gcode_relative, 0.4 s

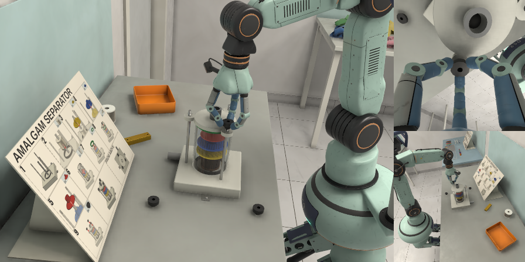R 351 118 217, 0 0 -100, -99 -15 0, 23, tips 0 -19 146, 18 10 146, -16 10 146. Base. Camera 494 969 685, -7 -86 -51, -100 4 7

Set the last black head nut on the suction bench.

G91 G1 X0.0 Y0.1 Z10.5 A0.0 B0.0 C0.0 S7.7
M100 (thumb) 0.0 -2.7 1.1
M100 (index) 4.6 2.4 2.3
M100 (middle) -3.8 2.5 2.2
